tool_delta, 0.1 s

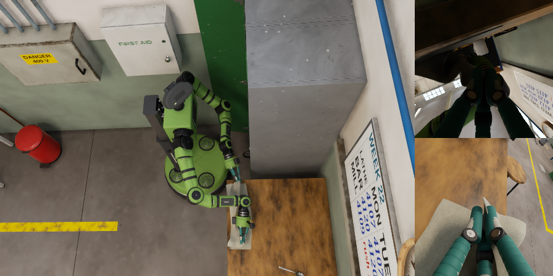R -55 2106 259, -10 37 -92, -41 -86 -30, 5. L -65 2107 610, 31 29 -91, 93 12 35, 5. Camera 2159, -11 91 39, 99 12 0

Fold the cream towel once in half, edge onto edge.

R486531494500500525496 L483477486503501522495
